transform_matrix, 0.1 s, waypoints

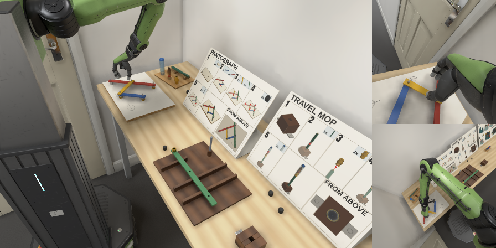R 366 -321 103, 0 1 -100, 57 82 0, 40, tips 15 19 124, 24 74 125, 7 74 125, -10 40 66. Base. Camera -833 -355 755, 75 -18 -64, -23 -97 0
matrix: -0.819 0.574 -0.005 0.366 0.574 0.819 0.009 -0.321 0.009 0.004 -1.000 0.103; gripper: 0.040; thumb: 0.015 0.019 0.124; index: 0.024 0.074 0.125; middle: 0.007 0.074 0.125; ring: -0.010 0.040 0.066
base: 0.000 0.000 0.000

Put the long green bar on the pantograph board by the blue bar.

matrix: -0.817 0.576 -0.004 0.364 0.576 0.817 0.000 -0.322 0.003 -0.003 -1.000 0.121
